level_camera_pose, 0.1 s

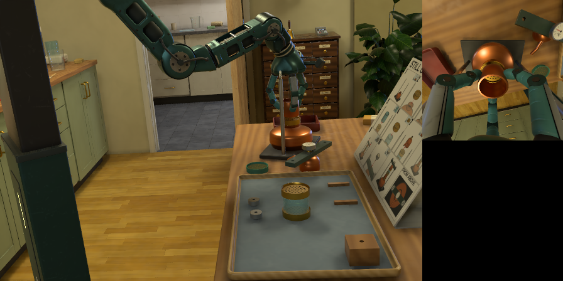R 199 346 1372, 0 100 0, -80 0 -59, 47, tips 0 -31 152, 28 16 152, -27 16 152. Base. Camera 484, -3 30 95, 100 9 0
R550587593500600500420500441047t500500500i500500500m500500500 B500500500

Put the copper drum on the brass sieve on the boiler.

R550587593500600500420500441032t500524490i468485483m532482482
